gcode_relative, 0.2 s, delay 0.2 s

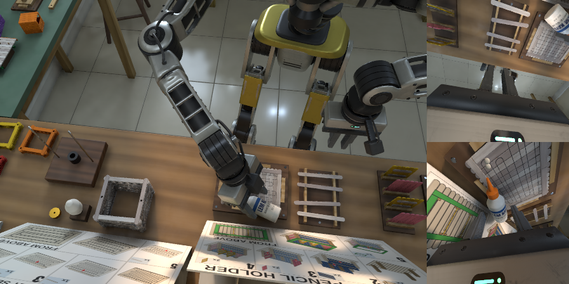R 544 21 58, 5 47 -88, -99 12 1, 56. L 382 156 152, 0 0 -100, 21 -98 0, 18. Base. Camera 809 28 807, -45 -19 -87, -34 94 -3

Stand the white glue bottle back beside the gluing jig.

T1 G91 G1 X0.7 Y4.0 Z-7.6
